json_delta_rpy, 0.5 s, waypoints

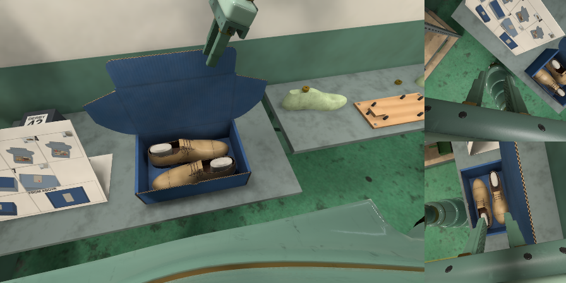R 464 -87 428, 0 39 -92, 100 0 0, 30. L 234 456 482, 17 1 -99, 49 -87 8, 30. Base. Head -12 57. Camera 91 -14 678, 53 -11 -84, -20 -98 0

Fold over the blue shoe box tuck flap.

{"right": {"position": {"x": 55.3, "y": 5.6, "z": 10.5}, "rotation": {"roll": 2.1, "pitch": 0.2, "yaw": -0.4}}, "left": {"position": {"x": 0.3, "y": 0.2, "z": 0.2}}, "head": {"pan": -0.1, "tilt": -0.1}}
